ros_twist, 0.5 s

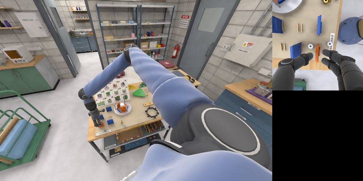R 701 -104 965, 0 0 -100, -91 40 0, 27, tips 0 -26 177, 15 24 178, -15 24 178. Base. Camera 122 -62 1758, 57 -50 -65, -66 -75 0

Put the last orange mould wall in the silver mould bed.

twist: {linear: {x: 0.000, y: 0.001, z: -0.021}, angular: {x: 0.00, y: 0.00, z: 0.00}}
gripper: {position: 0.028}
thumb: {thumb_x: 0.000, thumb_y: 0.000, thumb_z: 0.000}
index: {index_x: 0.000, index_y: 0.000, index_z: 0.000}
middle: {middle_x: 0.000, middle_y: 0.000, middle_z: 0.000}
cmd_vel: {linear: {x: 0.000, y: 0.000}, angular: {z: 0.000}}
